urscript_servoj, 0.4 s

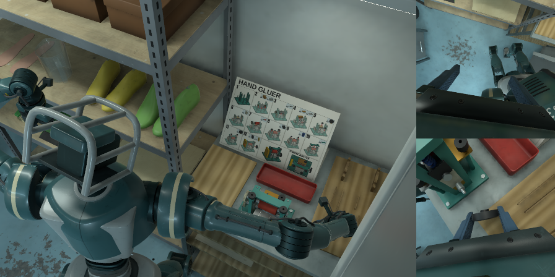R joints 60 109 -107 76 -29 55 69, 201 -638 65, 35 33 -88, 70 -72 0, 52. L joints 130 60 -75 128 -39 113 -118, 229 221 432, 0 0 -100, -34 -94 0, 110. Torso joints 380. Base. Camera -504 -402 1421, 61 11 -79, 14 -99 -2
servoj([1.0554, 1.9094, -1.8696, 1.3184, -0.5010, 0.9658, 1.2067]) # right
rq_move(134) # right
servoj([2.2750, 1.0456, -1.3059, 2.2325, -0.6891, 1.9667, -2.0619]) # left
rq_move(0) # left
set_torso([0.380])
set_base([0.000, 0.000, 0.0000])

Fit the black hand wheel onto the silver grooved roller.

servoj([1.1175, 1.8654, -1.8904, 1.3105, -0.6059, 1.0595, 1.0778]) # right
rq_move(157) # right
servoj([2.2699, 1.0501, -1.3081, 2.2420, -0.6942, 1.9605, -2.0624]) # left
set_torso([0.383])
